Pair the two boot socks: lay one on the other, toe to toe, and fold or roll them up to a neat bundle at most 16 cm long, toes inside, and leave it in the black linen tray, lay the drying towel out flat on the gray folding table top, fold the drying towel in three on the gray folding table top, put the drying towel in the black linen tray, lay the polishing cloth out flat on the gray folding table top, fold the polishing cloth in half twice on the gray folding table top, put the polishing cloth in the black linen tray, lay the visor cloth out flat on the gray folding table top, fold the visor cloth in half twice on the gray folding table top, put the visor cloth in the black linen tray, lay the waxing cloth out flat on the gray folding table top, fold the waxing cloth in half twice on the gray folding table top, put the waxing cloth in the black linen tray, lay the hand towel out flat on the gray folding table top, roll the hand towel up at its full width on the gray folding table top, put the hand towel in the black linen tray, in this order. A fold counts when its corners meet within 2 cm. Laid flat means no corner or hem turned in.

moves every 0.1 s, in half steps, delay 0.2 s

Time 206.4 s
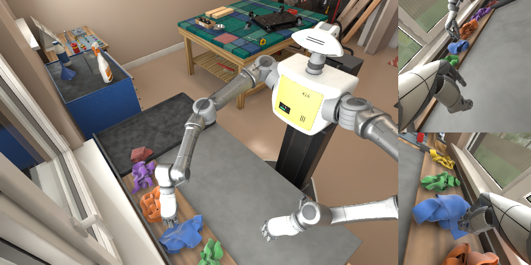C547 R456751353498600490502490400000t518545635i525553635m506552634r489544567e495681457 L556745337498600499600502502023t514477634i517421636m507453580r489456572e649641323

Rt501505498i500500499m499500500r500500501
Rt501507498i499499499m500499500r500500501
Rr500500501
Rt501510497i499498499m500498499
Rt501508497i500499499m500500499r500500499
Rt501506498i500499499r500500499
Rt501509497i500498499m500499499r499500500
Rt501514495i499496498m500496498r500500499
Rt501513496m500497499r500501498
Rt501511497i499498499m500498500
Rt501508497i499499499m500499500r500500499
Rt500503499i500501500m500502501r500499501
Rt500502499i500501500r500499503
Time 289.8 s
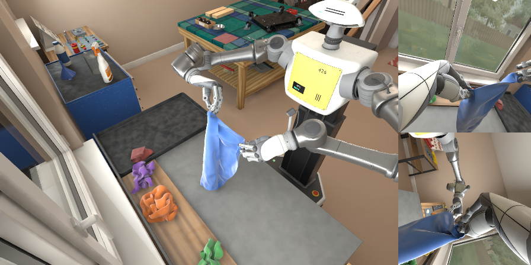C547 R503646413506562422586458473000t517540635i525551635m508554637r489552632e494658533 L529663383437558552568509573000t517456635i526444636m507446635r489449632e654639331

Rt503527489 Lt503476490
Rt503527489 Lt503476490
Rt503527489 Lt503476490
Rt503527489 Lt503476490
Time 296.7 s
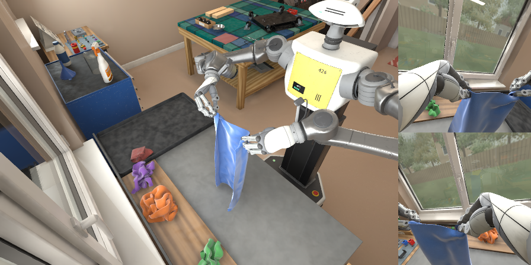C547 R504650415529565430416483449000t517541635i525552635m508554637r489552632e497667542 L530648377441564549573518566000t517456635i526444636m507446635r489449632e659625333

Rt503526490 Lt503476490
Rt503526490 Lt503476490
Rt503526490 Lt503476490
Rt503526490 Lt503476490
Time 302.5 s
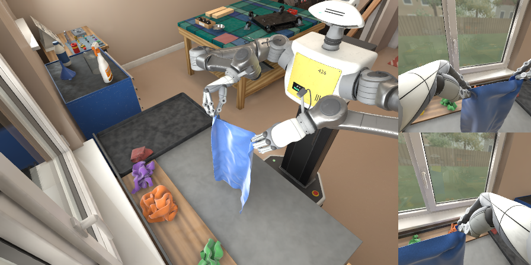C547 R504648411489583445401485496000t517541635i525551635m508553636r489552632e492643513 L539645374453580536577517562000t517455635i526444636m507447635r489449632e663611337

R514480456500480497500t503526490 L542478493504512498500t503476490
R514480459500480497500t503526489e502492480 L541478494504512498500t503477490
R516478457500480497500t503525489 L542480496504512498500t503477490
R517480455498480496500t503525489 L539484496504510498500t503477490
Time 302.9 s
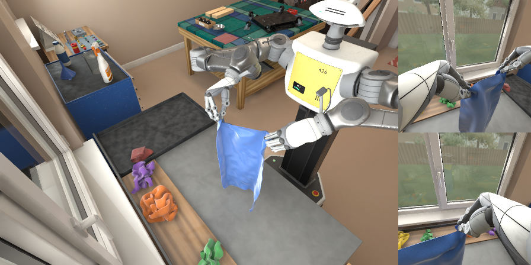C547 R507644401499583445402487482000t517541635i525552635m508553636r489552632e493641508 L549641372457579543582515555000t517455635i526444636m507447635r489449632e676608339

R519486455497480498500t503525490 L537490496504510498500t503476491
R519494455498480499500t503526490 L534496497504512498500t503476491
R521496456500482497500t503526490e507512466 L534498497504512498500t503476491
R523496457500482497500t503526490 L534498497504510498500t503477490
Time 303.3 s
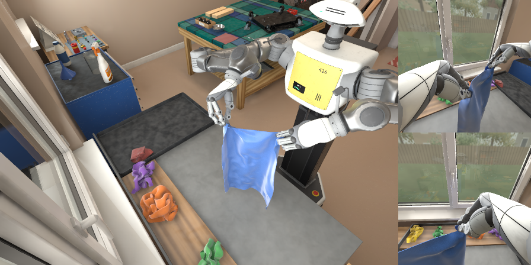C547 R512641391509583445406489468000t517541635i525551635m508553636r489552632e494640502 L557639371461578549586512549000t517455635i526444636m507447635r489449632e685606342

R523496457500480497500t503526490 L533498499504510498500t503477490
R522496459500480497500t503526490 L530496499504510498500t503477490
R520498458500482497500t503525490 L530498499502512497500t503477490
R521498456500484497500t503525490 L528498498501510498500t503477491
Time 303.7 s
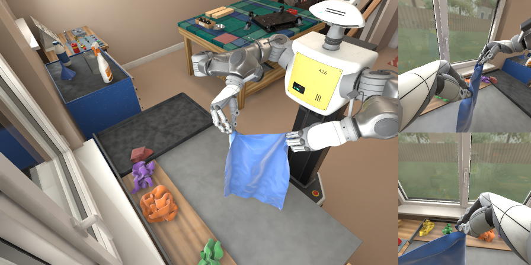C547 R517641381518583448411491455000t517541635i525552635m508554637r489552632e495641495 L564639369466577554590510543000t517455635i526444636m507447635r489449632e692607345

R524498456500482497500t503525490 L527500500503510500500t503477491
R526498460501482498500t503525490 L527500500504510498500t503477491
R528498461500482500500t503525490 L524498500502510497500t503477491
R528498461500484497500t503525490 L523498499502510497500t503477490
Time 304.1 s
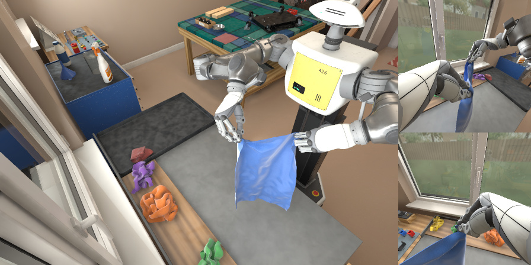C547 R522641371526583452417494444000t517541635i525552635m508554637r489552632e498641488 L570639369470576558593509536000t517455635i526444636m507447635r489449632e696607347

R526498460500484497500t503525490 L522496501502512497500t503477490
R526496460500484497500t503525490 L522498501504510498500t503477490
R528496461501484498500t503525490 L520498499504510498500t503477491
R529496462501482498500t503525490e517490465 L521498498502510497500t503477491
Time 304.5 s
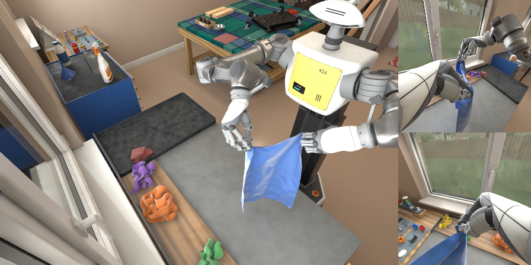C547 R528641363533584456425495434000t517541635i525552635m508554637r489552632e501641480 L575639368476575562596506529000t517455635i526444636m507447635r489449632e699608348

R529498462501482498500t503525490 L521498498502510497500t503477491
R528496464498484499500t503525490 L518498498502510497500t503477491
R531498463498484499500t503526490 L516498499504510498500t503477491
R531496463501484498500t503526490 L516498499504510498500t503477491
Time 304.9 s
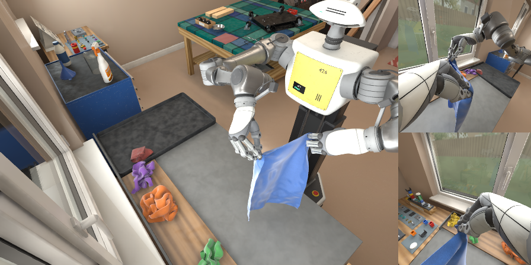C547 R534641354540584463434498425000t517541635i525552635m508554637r489552632e505638473 L579639367482574565597504523000t517455635i526444636m507447635r489449632e700608349

R532496461501484498500t503525490 L517498497502510497500t503477490
R534498463501484498500t503525490 L515498496501510498500t503477490
R535500464501486498500t503525490 L515498496501508498500t503477490
R531498470500488500500t503525490 L511498498501508498500t503477491
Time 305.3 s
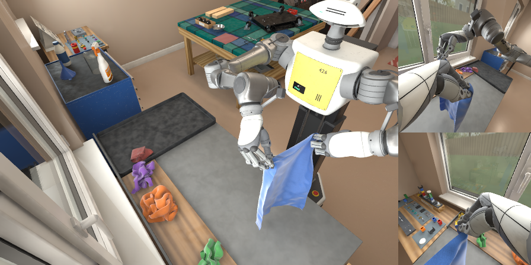C547 R541641345545583469444499417000t517541635i525552635m508554637r489552632e511637465 L583639366488573568599502516000t518455635i526444636m507447635r489449632e700608349

R523498482500490500500t503525490 L510498500501506498500t503477491
R513496492500494500500t503525490 L506498502501504498500t503477491
Rt503525490 L502496504t503477491
Rt503525490 Lt503477491
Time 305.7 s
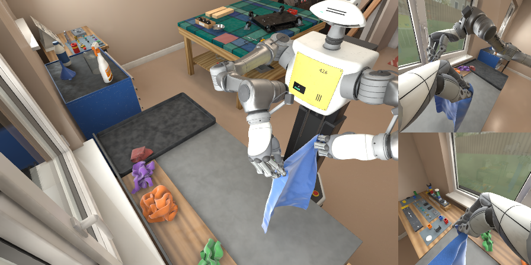C547 R547641339548584474451501413000t517541635i525552635m508554637r489552632e516635458 L585639365492572569599501511000t518455635i526444636m507447635r489449632e700608348

Rt503525490 Lt503477490
Rt503525490 Lt503477490
Rt503525490 Lt503477490
Rt503525490 Lt503477491
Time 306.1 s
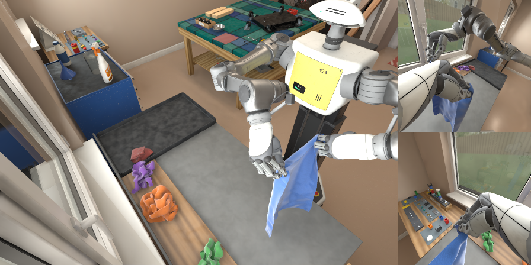C547 R547641339548584474451501413000t517541635i525552635m508554637r489552632e517635457 L585639365492572569599501510000t518455635i526444636m507447635r489449632e700608348

Rt503525490 Lt503477491
Rt503525490 Lt503477491
Rt503525490 Lt503477491
Rt503525490 Lt503477490
